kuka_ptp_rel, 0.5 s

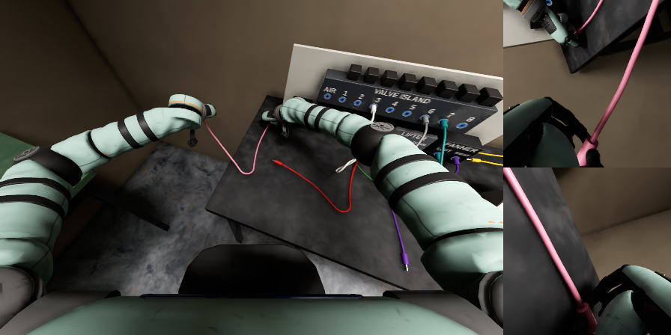R joints 76 24 -83 41 105 -28 -40, 691 -78 0, 39 -13 -91, 43 90 5, 3, tips 15 27 90, 16 48 91, 5 37 55. L joints 60 49 -55 105 47 -85 21, 595 184 133, 55 57 -61, -62 77 16, 3, tips 15 -27 90, 15 -48 92, 6 -37 53. Torso joints 275. Base. Head 0 52. Camera 116 1 538, 54 0 -84, 0 -100 0

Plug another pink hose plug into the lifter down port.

R: PTP_REL {A1 8.74, A2 12.63, A3 -13.13, A4 25.71, A5 -30.14, A6 5.72, A7 35.65}
R: GRIP(0.0)
R: SET_thumb({thumb_x 0.0, thumb_y 4.5, thumb_z -2.4})
R: SET_index({index_x 0.8, index_y -3.8, index_z -2.5})
R: SET_middle({middle_x 0.0, middle_y 1.0, middle_z -1.5})
L: PTP_REL {A1 0.37, A2 0.48, A3 0.16, A4 0.82, A5 0.26, A6 0.87, A7 -1.13}
L: GRIP(0.0)
